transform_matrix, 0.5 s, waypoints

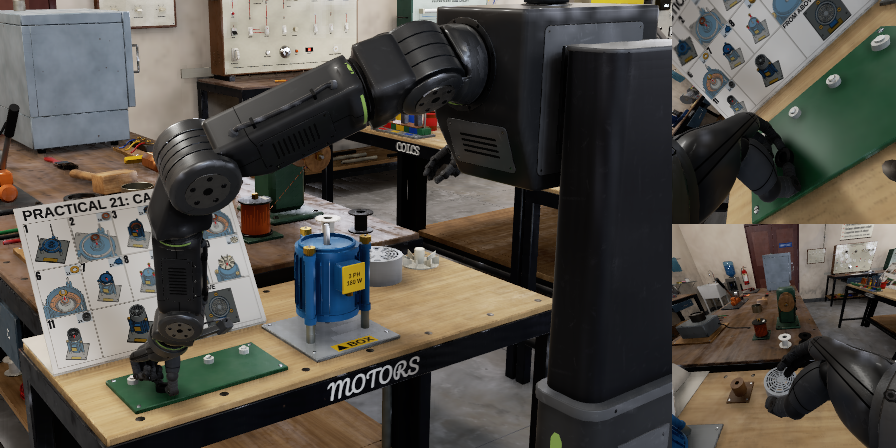R 525 -223 1022, 23 67 -71, 95 -32 0, 35, tips 13 15 104, 20 63 105, 5 63 105, -8 34 56, -18 33 50. L 433 435 766, 3 0 -100, -100 -8 -3, 10, tips 14 -23 90, 15 -55 92, 5 -37 56, -8 -34 51, -18 -33 46. Base. Camera -795 942 1412, 79 -55 -27, -57 -82 -1
right matrix: 0.227 0.946 0.232 0.525 0.670 -0.325 0.667 -0.223 0.707 0.004 -0.708 1.022; gripper: 0.035; thumb: 0.013 0.015 0.104; index: 0.020 0.063 0.105; middle: 0.005 0.063 0.105; ring: -0.008 0.034 0.056; little: -0.018 0.033 0.050
left matrix: 0.077 -0.997 0.031 0.433 -0.997 -0.077 0.003 0.435 -0.001 -0.031 -1.000 0.766; gripper: 0.010; thumb: 0.014 -0.023 0.090; index: 0.015 -0.055 0.092; middle: 0.005 -0.037 0.056; ring: -0.008 -0.034 0.051; little: -0.018 -0.033 0.046
base: 0.000 0.000 0.000

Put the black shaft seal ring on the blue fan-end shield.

right matrix: 0.227 0.946 0.231 0.526 0.670 -0.325 0.668 -0.222 0.707 0.003 -0.707 1.022; thumb: 0.012 0.016 0.104; middle: 0.005 0.062 0.105; little: -0.017 0.033 0.050
left matrix: -0.023 -0.999 0.031 0.433 -1.000 0.023 0.001 0.422 -0.001 -0.031 -1.000 0.828; gripper: 0.000; thumb: 0.015 -0.025 0.090; index: 0.016 -0.050 0.090; middle: 0.005 -0.038 0.055; ring: -0.008 -0.035 0.049; little: -0.018 -0.034 0.045
